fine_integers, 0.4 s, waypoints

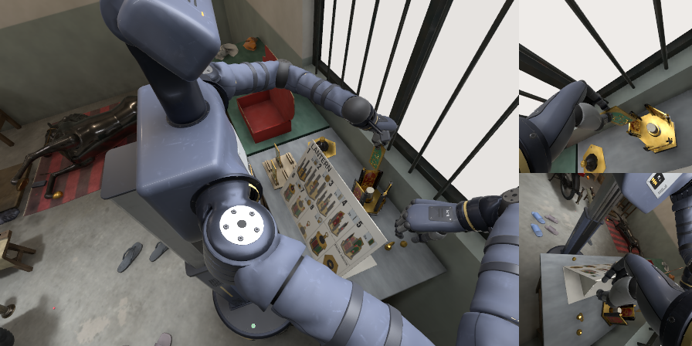R 440 -246 1124, -2 7 -100, -79 61 6, 7, tips 15 31 125, 16 62 125, 6 43 74, -10 40 66, -21 39 60. L 577 62 1079, 7 -1 -100, -99 -9 -7, 0, tips 15 -40 124, 17 -53 125, 6 -45 63, -10 -43 56, -22 -41 51. Base. Camera 107 -386 1733, 7 60 -79, 95 -29 -14
43986,-24620,112354,-13774,28111,1152,678,1545,3087,12456,1569,6196,12512,646,4335,7431,-972,4016,6607,-2133,3867,5997,57697,6220,107923,-22814,20954,-975,0,1520,-3974,12377,1650,-5260,12513,630,-4540,6276,-1005,-4343,5561,-2183,-4124,5110,0,0,0

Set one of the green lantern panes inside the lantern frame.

43953,-24590,112378,-13771,28111,1164,698,1543,3098,12456,1561,6187,12507,642,4340,7446,-975,4023,6616,-2113,3862,5999,61212,1762,106624,-23485,19975,-926,0,1605,-5057,12003,1828,-4233,12107,626,-4502,6305,-1019,-4373,5535,-2142,-4123,5114,-1,0,-4
